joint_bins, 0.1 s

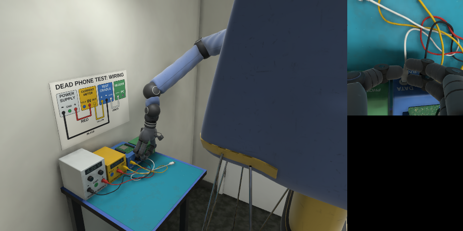R joints 79 37 -116 112 -51 -24 66, 616 -112 46, 11 15 -98, -5 99 15, 4, tips 0 -15 158, 15 9 161, -15 14 160. Torso joints 916. Camera -67 614 660, 53 -77 -35, -82 -57 1

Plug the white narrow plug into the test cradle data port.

128 128 128 127 128 128 128 0 128 128 128 128 128 128 128 128 128 128
